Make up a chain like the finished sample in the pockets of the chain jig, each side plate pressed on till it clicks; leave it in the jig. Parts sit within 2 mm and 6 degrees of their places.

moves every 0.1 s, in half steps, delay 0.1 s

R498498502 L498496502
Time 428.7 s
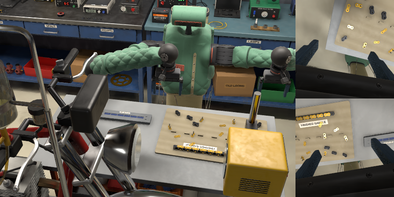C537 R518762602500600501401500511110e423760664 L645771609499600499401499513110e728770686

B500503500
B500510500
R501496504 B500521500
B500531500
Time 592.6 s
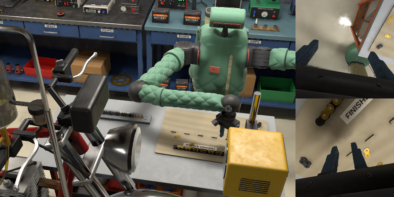C537 R594823588500600501426499567028e485789648 L700771602499600499401499513110e783771679

R592498459498480500500
R590498460498478500500
R579510464498480498500
R564522470498484498500
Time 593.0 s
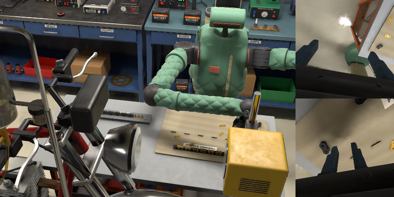C537 R614823579500600501417499555028e504788638 L700771602499600499401499513110e783770678

R545526480500488498500
R530520487500492500500
R511510496498496500500
hold
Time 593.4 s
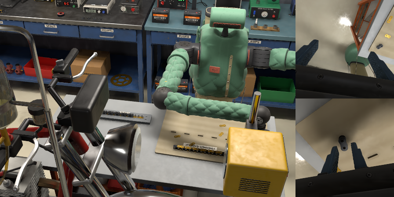C537 R624828574500600501412499547028e515791635 L700771602499600499401499513110e783770678

R498496502
hold
hold
R498502502
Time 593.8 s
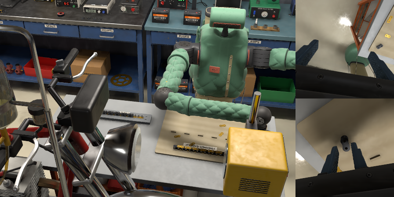C537 R625829574500600500411500546028e515791635 L700770602499600499401499513110e783770678

R496506503
R496510501
R496512501500498500500
R496514501
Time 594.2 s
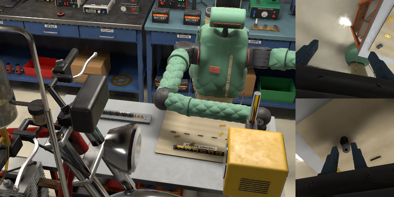C537 R625830573500600500411500546028e515792635 L700771602499600499401499513110e783770678

R498514502
R498510502
R498506502
R498502502
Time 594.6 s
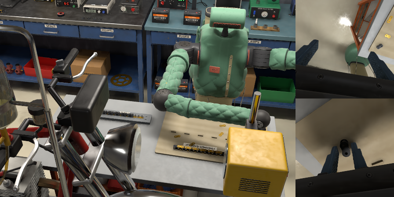C537 R625834573500600500411499546028e515793635 L700771602499600499401499513110e783770678

hold
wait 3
R496496503
hold
R496496503
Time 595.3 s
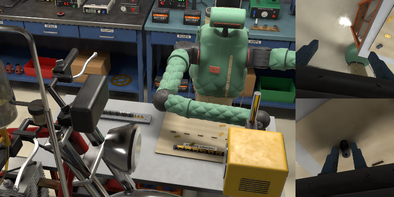C537 R625834573500600500411500546028e515794635 L700771602499600499401499513110e783770678

hold
hold
R498498502500500500472
hold
hold
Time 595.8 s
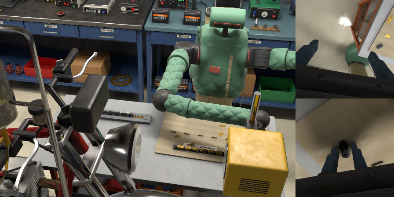C537 R624834573500600501411499546020e514794635 L700771602499600499401499513110e783770678

R498496502
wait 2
R498476502
R494454503500502498500
R478432512500508498500
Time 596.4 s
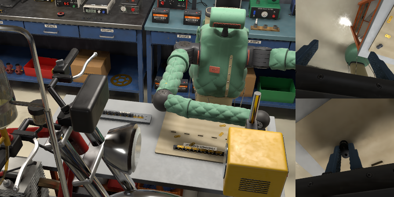C537 R624833573500600501411499546017e515793635 L700771602499600499401499513110e783770678

R458428524500514500500
R433448534500520500500
R418476541500522500500
R408492545502522500500e422502530
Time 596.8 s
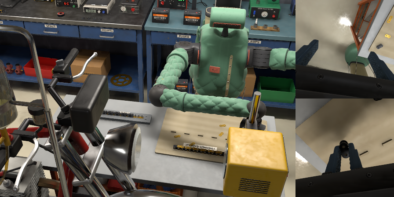C537 R617821577500600500416500554017e507787638 L700770602499600499401499513110e783770678

R409494547502522500500
R410496544500522500500
R412498544500522500500
R409496547502522502500
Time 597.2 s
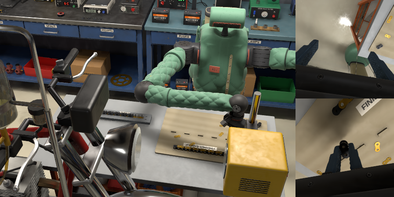C537 R598820586501600500425501566017e488787646 L700771602499600499401499513110e783770679

R407496547502522502500
R407498547502522500500
R409500547500522500500
R409500547500522500500
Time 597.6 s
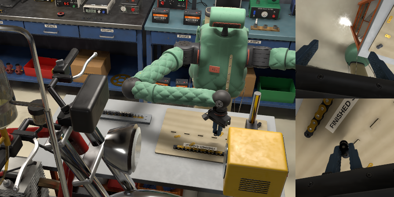C537 R579820595500600500437500577017e471789656 L700771602499600499401499513110e783770679

R410498544500522500500e433506559
R408496545502524500500e434504563
R410496544502522500500e436506564
R408496545500522500500
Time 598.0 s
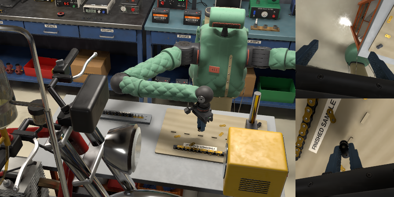C537 R563820603501600500448500586017e455790670 L700771602499600499401499513110e783771679

R408496545500522500500
R409498547500522500500
R409498547500522500500
R407498547500522502500
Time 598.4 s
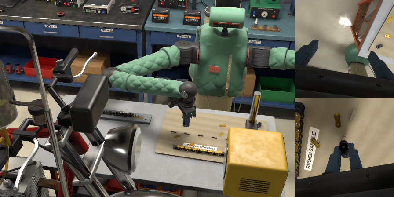C537 R542820613501600500465500594017e442791686 L700771602499600499401499513110e783770679

R406498545502522502500e451504580
R410498544502522500500e457504579
R408498545500522500500e458504585
R408500545500522500500
